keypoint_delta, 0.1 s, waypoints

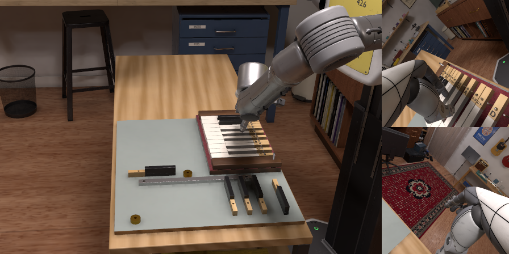R -97 307 1444, 0 100 0, -93 0 -37, 104, tips 9 -10 133, 25 112 135, 7 113 135, -11 113 131. L 179 721 1249, -17 98 8, -24 4 -97, 8, tips 16 -33 134, 16 -68 136, 7 -47 79, -11 -44 71. Camera 810, 2 51 86, 100 -3 0

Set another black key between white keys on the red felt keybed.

R500500501500500499500500500 L502500444498501505516501508t500501500i500500500m500500500r500500499
